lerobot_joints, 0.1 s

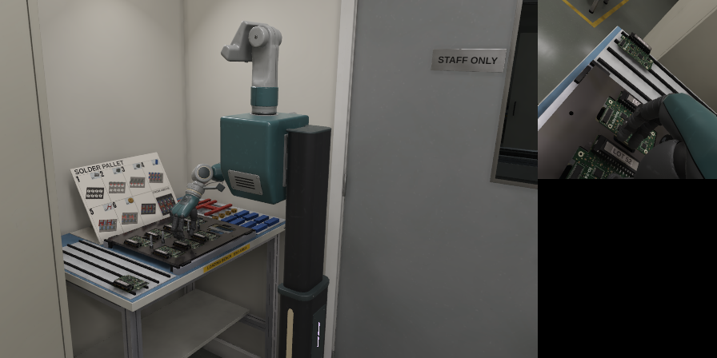R joints 42 49 -64 110 82 -60 -44, 411 -55 68, 1 0 -100, -2 100 0, 35, tips 15 22 125, 24 72 125, 6 72 126, -10 40 65, -21 39 59. Torso joints 808. Base. Camera -653 1017 669, 54 -80 -26, -83 -56 2
{"j1.pos": 41.9, "j2.pos": 48.5, "j3.pos": -63.8, "j4.pos": 110.2, "j5.pos": 81.6, "j6.pos": -59.7, "j7.pos": -43.6, "grip.pos": 37, "thumb_x.pos": 15.2, "thumb_y.pos": 21.7, "thumb_z.pos": 124.7, "index_x.pos": 23.8, "index_y.pos": 71.6, "index_z.pos": 125.4, "middle_x.pos": 5.9, "middle_y.pos": 72.0, "middle_z.pos": 125.6, "ring_x.pos": -9.9, "ring_y.pos": 40.2, "ring_z.pos": 65.0, "little_x.pos": -21.5, "little_y.pos": 39.1, "little_z.pos": 58.8, "t1.pos": 807.7, "forward.pos": 0.0, "left.pos": 0.0, "turn_left.pos": 0.0}

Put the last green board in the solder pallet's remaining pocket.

{"j1.pos": 42.8, "j2.pos": 41.5, "j3.pos": -65.9, "j4.pos": 110.7, "j5.pos": 74.9, "j6.pos": -60.4, "j7.pos": -35.5, "grip.pos": 37, "thumb_x.pos": 15.3, "thumb_y.pos": 21.8, "thumb_z.pos": 124.7, "index_x.pos": 23.8, "index_y.pos": 71.7, "index_z.pos": 125.4, "middle_x.pos": 5.8, "middle_y.pos": 72.1, "middle_z.pos": 125.6, "ring_x.pos": -10.0, "ring_y.pos": 40.1, "ring_z.pos": 65.5, "little_x.pos": -21.6, "little_y.pos": 38.7, "little_z.pos": 59.7, "t1.pos": 807.8, "forward.pos": 0.1, "left.pos": 0.0, "turn_left.pos": 0.0}
